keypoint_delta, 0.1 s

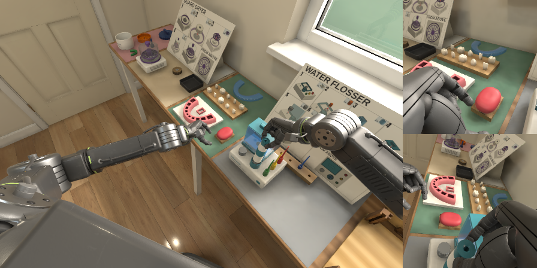R 192 487 339, -34 94 -6, -17 0 99, 9, tips 13 23 104, 13 52 105, 6 38 53, -8 36 47, -19 35 43. L 28 573 417, 64 77 0, -1 0 -100, 24, tips 13 -14 104, 13 -64 105, 5 -37 62, -8 -34 56, -18 -33 50. Base. Camera 683, 0 80 60, 100 0 0

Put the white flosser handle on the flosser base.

R499506500499500509502500491t501512497i502489496m500500500r500499500l500500500 L500500500500500495500500504t500500500m500500499r500500500l500500500 B500500500
